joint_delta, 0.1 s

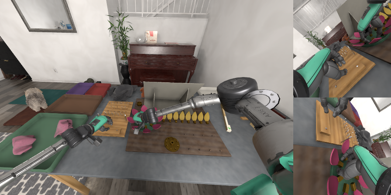R joints 90 39 -121 98 33 -37 61, 524 -118 43, 13 -15 -98, 84 54 3, 16, tips 15 26 124, 15 70 125, 7 44 66, -10 42 59, -22 41 53. L joints 44 46 -67 98 30 -21 29, 545 75 80, 34 -25 -91, -72 55 -42, 15, tips 15 -31 125, 21 -62 126, 4 -62 126, -12 -62 122, -28 -65 109. Torso joints 322. Base. Camera 108 -26 594, 76 -25 -60, -30 -95 2

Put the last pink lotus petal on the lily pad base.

R503502500503503499498507t501492501i500500500m499499507r500499504l501499504 L500500500500500500500499t500500500i500500500m500500500 B500500500
